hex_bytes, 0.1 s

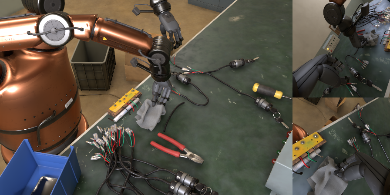R -3 725 734, -33 84 -43, 52 54 67, 0, tips 13 31 105, 18 42 105, 4 41 105, -11 38 103. L 56 610 916, 4 100 -7, -54 8 84, 24, tips 12 -21 104, 17 -58 105, 3 -57 105, -11 -58 103. Camera 755, -3 69 72, 100 5 0

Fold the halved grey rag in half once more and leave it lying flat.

801809804800800800FFF800800800800800800800800800800800800800800800800800800B22800800800800800800800800800800800800
